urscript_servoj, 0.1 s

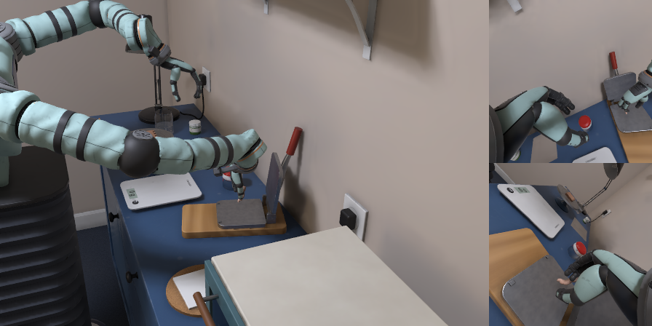R joints 66 45 -65 57 133 -67 -54, 590 -203 101, 7 -1 -100, 16 99 1, 25, tips 13 21 104, 18 58 106, 3 59 105. L joints 99 42 -77 105 87 -88 132, 511 -21 320, 5 -32 -95, -99 -16 0, 44, tips 13 -10 105, 18 -67 106, 4 -67 105. Torso joints 299. Camera 167 -1284 783, 33 82 -46, 93 -37 1
servoj([1.1477, 0.7926, -1.1427, 0.9876, 2.3191, -1.1774, -0.9484]) # right
rq_move(175) # right
set_thumb([0.013, 0.021, 0.104]) # right
set_index([0.018, 0.058, 0.106]) # right
set_middle([0.003, 0.059, 0.105]) # right
servoj([1.7293, 0.7247, -1.3388, 1.8253, 1.5173, -1.5342, 2.3016]) # left
rq_move(116) # left
set_thumb([0.013, -0.010, 0.105]) # left
set_index([0.018, -0.067, 0.106]) # left
set_middle([0.004, -0.067, 0.105]) # left
set_torso([0.299])

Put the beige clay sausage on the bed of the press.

rq_move(174) # right
set_thumb([0.013, 0.020, 0.104]) # right
set_index([0.018, 0.058, 0.105]) # right
set_middle([0.003, 0.058, 0.105]) # right
servoj([1.6104, 0.6938, -1.3519, 1.8685, 1.3046, -1.4567, 2.4857]) # left
rq_move(167) # left
set_thumb([0.013, -0.020, 0.105]) # left
set_index([0.018, -0.059, 0.106]) # left
set_middle([0.004, -0.061, 0.105]) # left
